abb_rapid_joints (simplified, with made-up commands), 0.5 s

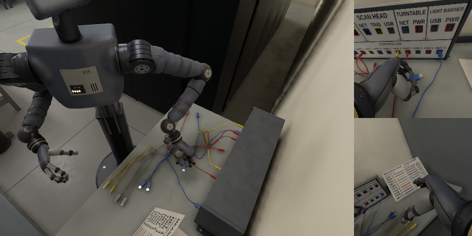R joints -43 8 9 138 74 -43 -2, 315 -116 242, 22 86 -46, 97 -14 20, 96, tips 15 -12 123, 21 106 124, 4 106 125, -13 107 122, -28 104 102. L joints -23 64 -33 124 -20 -69 149, 352 363 89, 48 -19 -86, -39 -92 -1, 5, tips 19 -32 107, 18 -59 109, 7 -45 63, -10 -42 56, -22 -41 51. Torso joints 881. Base. Camera 749 209 979, -62 16 -77, 22 98 3
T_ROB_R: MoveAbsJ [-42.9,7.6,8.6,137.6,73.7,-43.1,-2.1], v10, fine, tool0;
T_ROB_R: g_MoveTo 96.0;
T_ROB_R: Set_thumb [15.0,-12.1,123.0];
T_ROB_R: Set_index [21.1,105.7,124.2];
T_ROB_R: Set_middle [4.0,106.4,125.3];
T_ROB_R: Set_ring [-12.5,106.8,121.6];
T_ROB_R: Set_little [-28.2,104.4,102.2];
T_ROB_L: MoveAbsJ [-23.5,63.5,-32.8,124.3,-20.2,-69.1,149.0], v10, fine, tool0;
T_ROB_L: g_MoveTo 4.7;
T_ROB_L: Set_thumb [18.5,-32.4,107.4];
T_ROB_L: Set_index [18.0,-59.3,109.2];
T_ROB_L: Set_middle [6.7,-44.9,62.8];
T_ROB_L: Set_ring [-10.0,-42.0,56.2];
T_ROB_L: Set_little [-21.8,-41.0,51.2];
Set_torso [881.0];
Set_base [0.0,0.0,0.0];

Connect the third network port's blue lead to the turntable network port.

T_ROB_R: MoveAbsJ [-42.9,7.6,8.6,137.7,73.7,-43.2,-2.0], v10, fine, tool0;
T_ROB_R: Set_thumb [14.9,-12.0,123.1];
T_ROB_R: Set_index [21.1,105.6,124.3];
T_ROB_R: Set_middle [3.9,106.3,125.3];
T_ROB_R: Set_ring [-12.6,106.7,121.6];
T_ROB_R: Set_little [-28.2,104.3,102.2];
T_ROB_L: MoveAbsJ [-16.0,48.6,-23.2,129.2,-13.7,-101.9,147.4], v150, fine, tool0;
T_ROB_L: g_MoveTo 0.0;
T_ROB_L: Set_thumb [21.2,-58.4,90.1];
T_ROB_L: Set_index [24.4,-34.4,90.2];
T_ROB_L: Set_middle [6.7,-45.3,62.3];
T_ROB_L: Set_ring [-10.1,-42.1,56.2];
T_ROB_L: Set_little [-21.2,-40.5,51.5];
